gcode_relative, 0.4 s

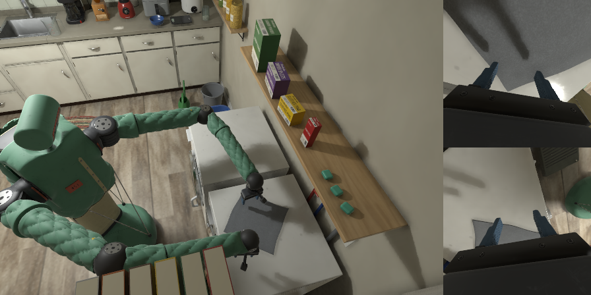R 960 158 106, 0 -1 -100, -84 -55 0, 65. L 851 456 44, 0 0 -100, -59 -81 0, 77. Camera 1009 -177 1330, -30 53 -79, 86 51 2

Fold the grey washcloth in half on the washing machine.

T1 G91 G1 X-4.5 Y36.8 Z-15.6 A0.3 B0.0 C-9.0 S65.0
T2 G91 G1 X20.2 Y11.6 Z4.8 A0.1 B-0.1 C-15.7 S73.7
